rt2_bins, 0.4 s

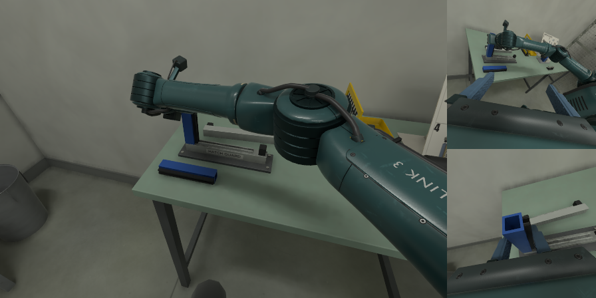R 675 64 167, 76 -25 -60, -32 -95 0, 40. L 316 278 342, 46 -80 -38, -77 -58 28, 109. Base. Camera 114 -5 477, 76 -4 -64, -6 -100 0

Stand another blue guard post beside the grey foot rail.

0 128 128 128 128 128 128 93 128 128 128 128 128 128 93 128 128 128
